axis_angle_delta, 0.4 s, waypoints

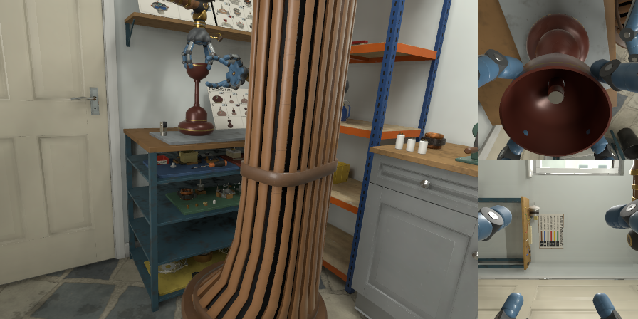R 395 -109 1189, 0 100 0, 70 0 71, 140, tips 0 -80 179, 80 0 179, 0 80 179, -80 0 179. L 586 -152 1216, 1 1 -100, -95 -32 -1, 108, tips 0 61 179, 64 -1 179, 0 -67 179, -64 -1 179. Base. Camera -639 834 1123, 66 -71 -24, -73 -69 6

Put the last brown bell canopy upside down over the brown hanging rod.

right gripper: 14.0; thumb: 0.0 0.0 0.0; index: 0.0 0.0 0.0; middle: 0.0 0.0 0.0; ring: 0.0 0.0 0.0
left position: 0.1 0.1 -5.4; gripper: 9.3; thumb: 0.0 -0.6 -0.1; index: -1.2 -0.1 -0.2; middle: 0.0 1.3 -0.2; ring: 1.4 -0.3 -0.3
base: 0.0 0.0 0.0
